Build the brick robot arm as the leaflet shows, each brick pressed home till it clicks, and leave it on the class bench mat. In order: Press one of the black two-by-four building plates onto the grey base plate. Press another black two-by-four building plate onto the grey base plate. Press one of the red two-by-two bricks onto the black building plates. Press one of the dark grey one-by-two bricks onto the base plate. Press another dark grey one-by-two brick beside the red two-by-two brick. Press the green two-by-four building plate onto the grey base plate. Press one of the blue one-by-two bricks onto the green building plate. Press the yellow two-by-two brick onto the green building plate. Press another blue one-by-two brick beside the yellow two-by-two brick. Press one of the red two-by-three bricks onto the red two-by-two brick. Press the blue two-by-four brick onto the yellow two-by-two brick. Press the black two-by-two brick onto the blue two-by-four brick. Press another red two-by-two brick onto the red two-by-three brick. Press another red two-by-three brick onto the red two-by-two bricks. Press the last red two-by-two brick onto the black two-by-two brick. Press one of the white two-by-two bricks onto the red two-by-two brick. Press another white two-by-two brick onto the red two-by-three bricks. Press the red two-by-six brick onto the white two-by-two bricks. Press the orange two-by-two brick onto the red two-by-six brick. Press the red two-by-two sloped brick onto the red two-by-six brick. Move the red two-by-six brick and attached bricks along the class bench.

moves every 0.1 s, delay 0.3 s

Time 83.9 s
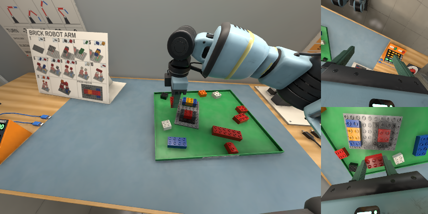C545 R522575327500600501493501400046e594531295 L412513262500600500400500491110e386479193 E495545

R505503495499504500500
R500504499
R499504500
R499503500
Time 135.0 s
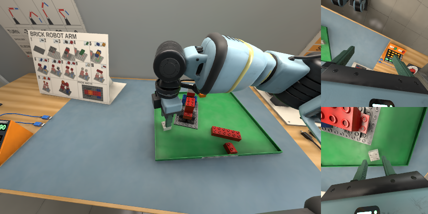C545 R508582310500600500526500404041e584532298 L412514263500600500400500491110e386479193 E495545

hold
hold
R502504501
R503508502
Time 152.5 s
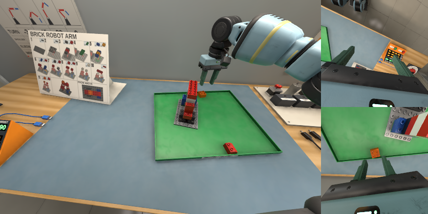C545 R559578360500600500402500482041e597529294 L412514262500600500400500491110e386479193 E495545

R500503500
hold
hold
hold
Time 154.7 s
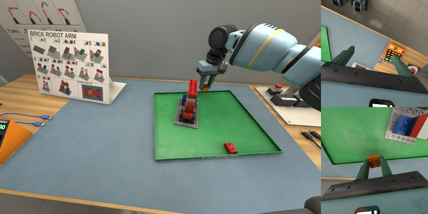C545 R557575359500600500402500481031e597526293 L412514262500600499400500491110e386479193 E495545

R473468460500463500500
R471481457499461499500
R470492457499459499500e503494497
R470498458499460500500
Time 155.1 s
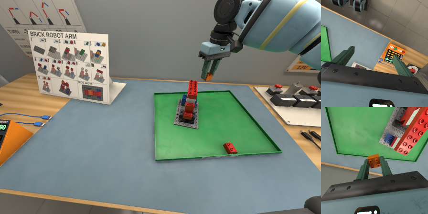C545 R550556349500600501414500449031e598519291 L412514262500600499400500491110e386479193 E495545

R474501463499466500500
R480502472499474500500
R487503484499485500500
R494503494499494501500
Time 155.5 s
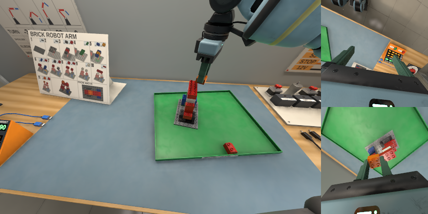C545 R537552331500600501457501410031e599518290 L412514263500600500400500491110e386479193 E495545

R498504499
R500504500500500500500
R500503500
R500503500
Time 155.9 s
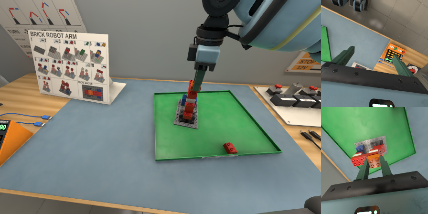C545 R533553325500600500475500403031e599519291 L412514263500600499400500491110e386479193 E495545

hold
hold
hold
R499502501
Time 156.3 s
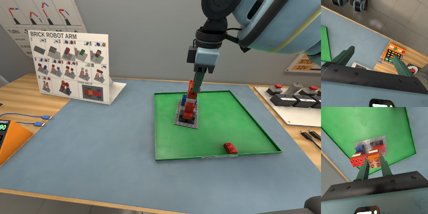C545 R533555325500600500475500403031e599519291 L412514263500600500400500491110e386479193 E495545

R499504502500501500500
R498505502
R498504501500501500500
R498503500
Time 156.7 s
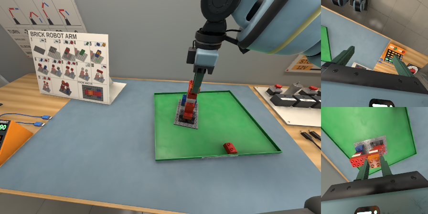C545 R533556325500600500475500403031e598520291 L412514263500600500400500491110e386479193 E495545

hold
R499503501
R500503501
R500507501
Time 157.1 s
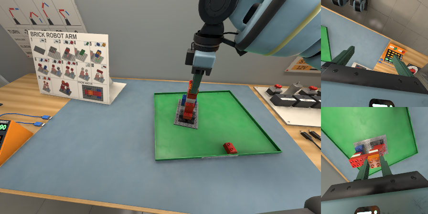C545 R532557326500600500474500404031e598520291 L412514263500600500400500491110e386479193 E495545

R500512500
R500513500
hold
R500507500
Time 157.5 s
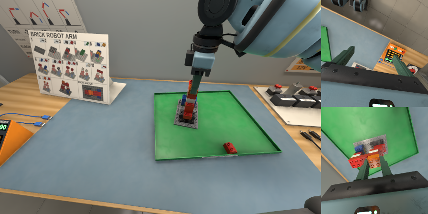C545 R532557326500600500474500404031e598521292 L412514263500600500400500491110e386479193 E495545

R500502500e500496499
R500501500e500496499
hold
hold
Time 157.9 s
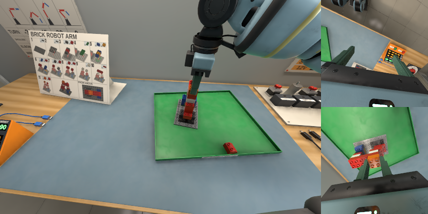C545 R532557326500600500474500403031e598520291 L412514263500600500400500491110e386479193 E495545

R500501500500500500510
R500501500500500500507
hold
hold
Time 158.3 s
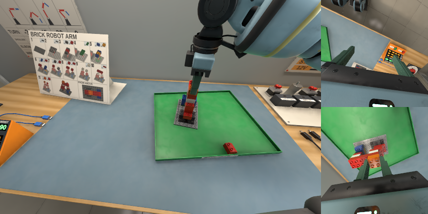C545 R532558326500600500474500403038e598520291 L412515263500600500400500491110e386479193 E495545

R500496500
R500490500
R500486500
R501487498
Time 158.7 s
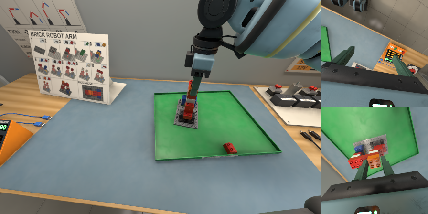C545 R532557326500600500474500403038e598520291 L412515263500600500400500491110e386479193 E495545

R506491492500498500503
R514496484500495500500
R521499474500492500500
R526500467500490500500
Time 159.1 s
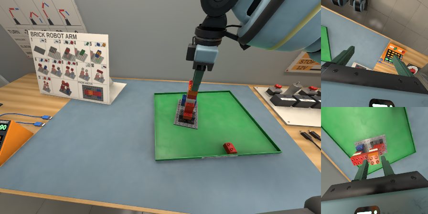C545 R533552324500600500475500403041e599518290 L412515263500600500400500491110e386479193 E495545

R529500463500489500500e535504480
R530501462499489500500e535503477
R530507462499489500500e533506476
R530519463499488499500
